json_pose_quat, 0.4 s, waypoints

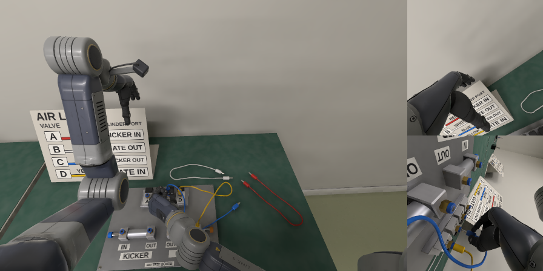R 404 110 93, 89 -10 -44, 12 99 2, 1, tips 16 35 124, 16 58 126, 7 44 68, -10 42 60, -21 40 55. L 560 194 343, 0 0 -100, -100 0 0, 96, tips 15 12 123, 21 -106 124, 4 -106 125, -13 -107 122, -28 -104 102. Base. Camera 113 -3 695, 68 -3 -74, -5 -100 0
{"right": {"position": [0.404, 0.110, 0.093], "rotation": [0.530, 0.058, 0.845, -0.023], "gripper": 0.001, "thumb": [0.016, 0.035, 0.124], "index": [0.016, 0.058, 0.126], "middle": [0.007, 0.044, 0.068], "ring": [-0.010, 0.042, 0.060], "little": [-0.021, 0.040, 0.055]}, "left": {"position": [0.560, 0.194, 0.343], "rotation": [0.001, 0.707, -0.707, -0.001], "gripper": 0.096, "thumb": [0.015, 0.012, 0.123], "index": [0.021, -0.106, 0.124], "middle": [0.004, -0.106, 0.125], "ring": [-0.013, -0.107, 0.122], "little": [-0.028, -0.104, 0.102]}, "base": [0.000, 0.000, 0.000]}

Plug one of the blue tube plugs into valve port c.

{"right": {"position": [0.402, 0.111, 0.089], "rotation": [0.535, 0.054, 0.843, -0.028], "gripper": 0.000, "thumb": [0.016, 0.039, 0.123], "index": [0.016, 0.052, 0.124], "middle": [0.007, 0.044, 0.067], "ring": [-0.010, 0.042, 0.059], "little": [-0.021, 0.040, 0.054]}, "left": {"rotation": [0.000, 0.707, -0.707, -0.001]}}
